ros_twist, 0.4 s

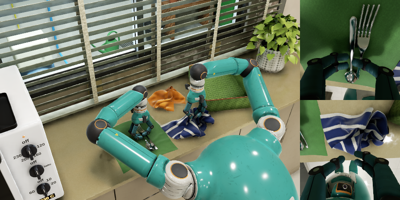R 377 -73 125, -1 0 -100, -1 -100 0, 22, tips 0 -21 144, 12 18 145, -12 18 145. L 474 156 15, -17 8 -98, 0 -100 -8, 5, tips 0 12 129, 12 -11 131, -12 -10 132. Base. Camera -439 632 1055, 68 -39 -62, -51 -86 -1

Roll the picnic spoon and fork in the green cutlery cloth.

right_twist: {linear: {x: -0.002, y: 0.000, z: 0.000}, angular: {x: 0.00, y: 0.00, z: 0.01}}
right_gripper: {position: 0.030}
right_thumb: {thumb_x: 0.000, thumb_y: -0.010, thumb_z: 0.005}
right_index: {index_x: 0.000, index_y: 0.011, index_z: 0.004}
right_middle: {middle_x: 0.000, middle_y: 0.011, middle_z: 0.004}
left_twist: {linear: {x: 0.000, y: 0.001, z: 0.107}, angular: {x: 0.00, y: 0.00, z: 0.00}}
left_gripper: {position: 0.025}
left_thumb: {thumb_x: 0.000, thumb_y: 0.017, thumb_z: 0.000}
left_index: {index_x: 0.000, index_y: -0.019, index_z: -0.002}
left_middle: {middle_x: 0.000, middle_y: -0.019, middle_z: -0.003}
cmd_vel: {linear: {x: 0.000, y: 0.000}, angular: {z: 0.000}}
